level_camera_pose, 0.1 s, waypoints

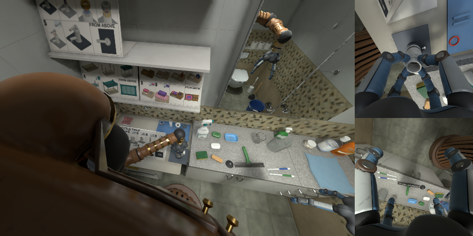R 616 645 -49, 0 100 0, -84 0 54, 195, tips 0 -110 179, 109 0 179, 0 109 179, -109 0 179. L 12 983 370, 0 100 0, -33 0 94, 35, tips 0 27 177, 27 0 178, 0 -27 178, -27 1 177. Base. Head 33 54. Camera 1123, 0 81 59, 100 0 0
R654661238500600500416500554195t500500500i500500500m500500500r500500500 L503746343500600500467500594035t500500500i500500500m500500500r500500500 B500500500 E500500

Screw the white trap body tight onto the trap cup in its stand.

L503746343500600500532500595021t500477486i463499474m500536476r536499476 E498500
